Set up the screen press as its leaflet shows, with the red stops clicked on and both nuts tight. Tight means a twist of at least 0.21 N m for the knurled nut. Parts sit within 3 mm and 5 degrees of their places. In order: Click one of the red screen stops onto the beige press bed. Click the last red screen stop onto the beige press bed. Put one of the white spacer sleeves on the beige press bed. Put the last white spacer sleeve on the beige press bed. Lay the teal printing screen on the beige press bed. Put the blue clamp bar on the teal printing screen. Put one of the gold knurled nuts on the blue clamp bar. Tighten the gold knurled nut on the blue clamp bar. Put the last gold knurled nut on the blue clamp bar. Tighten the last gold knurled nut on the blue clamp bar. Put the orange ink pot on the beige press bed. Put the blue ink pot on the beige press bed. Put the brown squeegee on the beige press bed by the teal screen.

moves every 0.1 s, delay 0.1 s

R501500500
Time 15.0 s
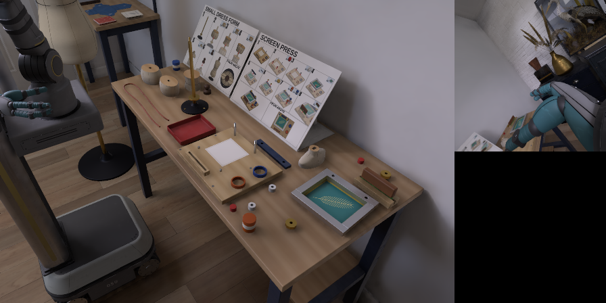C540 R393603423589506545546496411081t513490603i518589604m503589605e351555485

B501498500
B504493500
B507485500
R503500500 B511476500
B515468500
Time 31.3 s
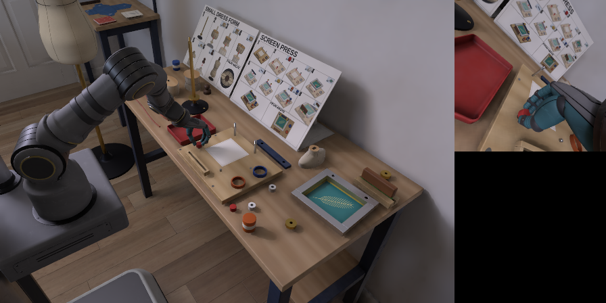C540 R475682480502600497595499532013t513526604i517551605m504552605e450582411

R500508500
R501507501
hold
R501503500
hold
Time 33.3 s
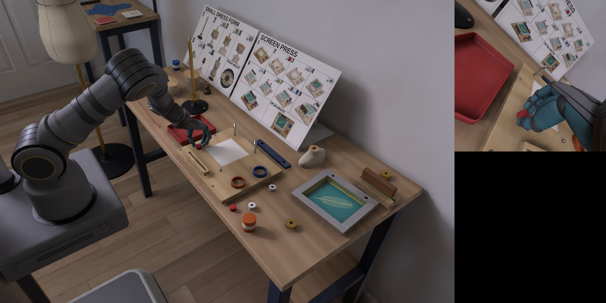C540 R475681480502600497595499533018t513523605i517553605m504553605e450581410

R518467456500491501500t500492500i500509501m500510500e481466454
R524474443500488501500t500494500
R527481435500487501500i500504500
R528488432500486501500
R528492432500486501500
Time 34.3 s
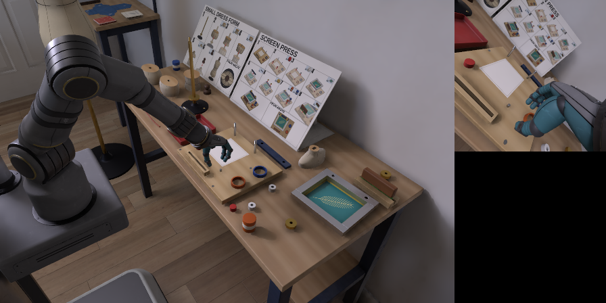C540 R495670434501600499579500561036t513515604i517563605m503564605e435566381

R527520435500487501500
R521529446501488501500
R514535459500489500500
R508529475500492500500
R504518487
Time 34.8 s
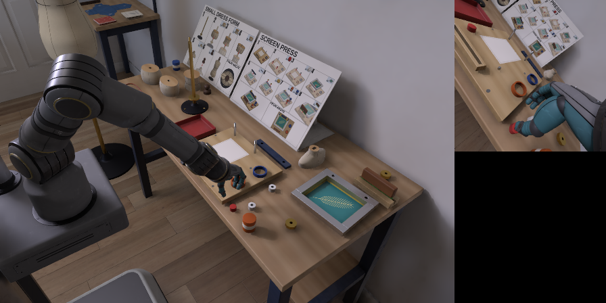C540 R502680415500600500569500573036t513515604i517563605m503564605e441573371

hold
hold
hold
hold
R501508500
R501515500t500503500i500498500m500497500
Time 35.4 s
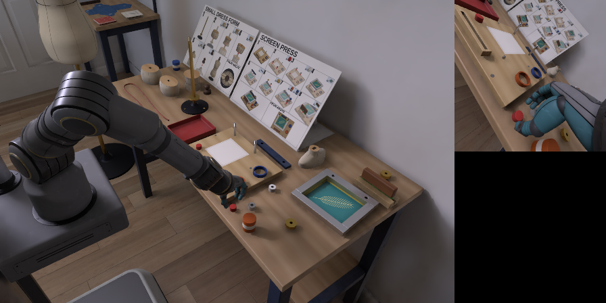C540 R502682413501600500567500574036t513515604i517563605m503564605e442575370

R501519501t500505500i500496500m500495500
R500517501t500505500m500495500
R500513501t500504500i500496500m500495500
Rt500504500i500496500m500495500
Rt500504500i500496500m500495500
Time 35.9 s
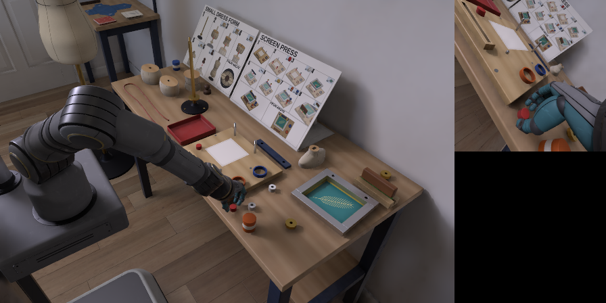C540 R503688414500600500567500574026t513520604i517559605m504558605e445580366

Rt500504500i500496500m500495500
Rt500504500i500496500m500494500
Rt500504500i500496500m500494500
Rt499499500i500496500m500499499
Ri500496500m500500499
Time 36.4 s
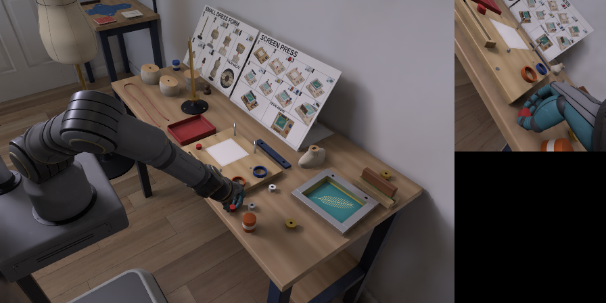C540 R503688414501600500567500574016t513524605i517553605m503551606e445581366

Ri500496500
Rt500503500i501500500m500499500
Rt501508498i500499499m500497499
Rt501509498i500498499
R500501501t501507498
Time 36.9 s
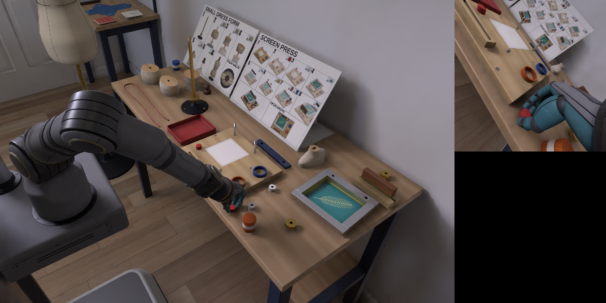C540 R503688414501600500567500574014t513525604i518551605m503551605e445581366

Ri500496499
Rt500507499m500497499
hold
Rt500508498
Ri499496499m500497499
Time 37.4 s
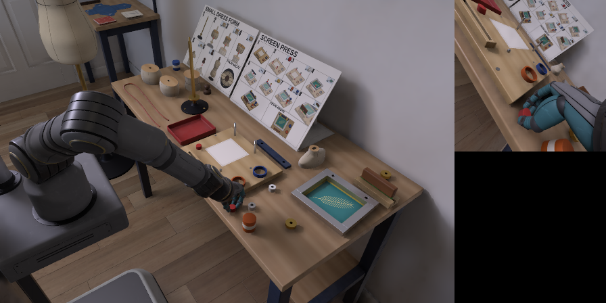C540 R502688414501600500567500574014t513525605i518551605m503551605e445581366

hold
Rm501496499
R500495501501499498500t500507498
R499485502501498494500
R496477504502497489500t500506499m500497499
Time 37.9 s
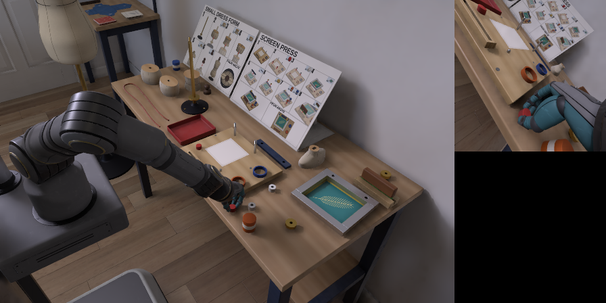C540 R502687414503600500567497575014t513525604i517551605m504551606e444581364

R494472507503496484500i500497499
R493471511504495480500e469539435
R494472515505494477500e469553435
R493473524506494477500e475560445
R491476534507492479500e485559462
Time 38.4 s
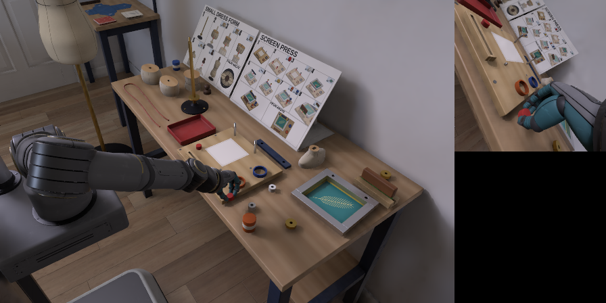C540 R500677420528596506558478578014t513525605i518551605m503551606e434593344

R489480546506491486500e502543484
R488487555504490495500
R487495557500490505500
R488503552496490514500
R489508544493492519500
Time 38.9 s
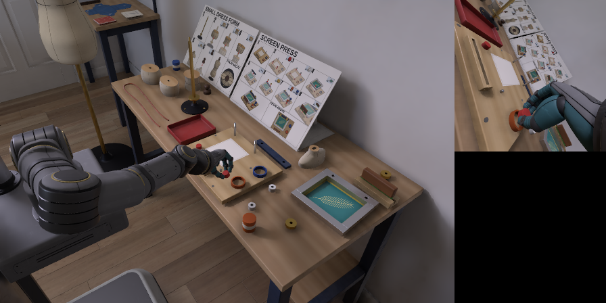C540 R496674437530595512548474584014t513525605i518551605m503551606e440599346

R490513537490493522500
R494514531490495521500
R500511525491496517500
R506504519493497512500
hold
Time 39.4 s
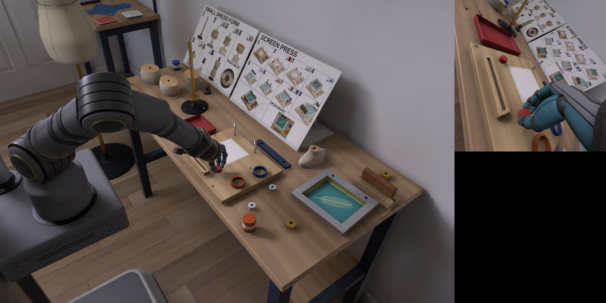C540 R492680448503600502545497589014t513525605i518551605m503551606e447575385

hold
hold
hold
hold
hold
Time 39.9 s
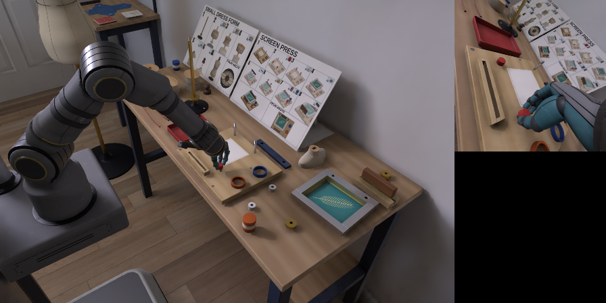C540 R493679450500600500544500590014t513525605i518551605m503551606e445572394

R500501500t500508498i500495499m500496498
R501501501t500511496i500493497m500495497
R501502502t501512496
R501503502t501513497i499492498m501494498
R500505502i499493498
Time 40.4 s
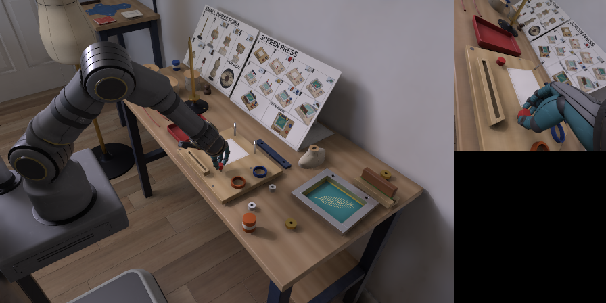C540 R493680450501600500544500590013t513525604i518550605m503550605e445573394

R500507501
R500508500
R500508500
R499508500
R499507499
